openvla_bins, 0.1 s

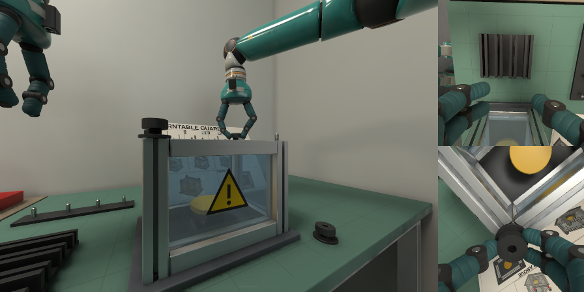R 49 -36 423, 0 100 0, -98 0 18, 24, tips 0 -21 145, 12 20 147, -12 20 146. L -266 -61 190, 0 100 0, -42 0 91, 43, tips 0 31 145, 12 -30 146, -12 -30 146. Base. Head -17 0. Camera 176, 0 -100 0

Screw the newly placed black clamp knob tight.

128 128 128 128 129 128 45 128 121 130 128 134 130 128 132 129 128 128 128 128 128 128 88 128 128 128 128 128 128 128 128 128 128 128 128 128 128
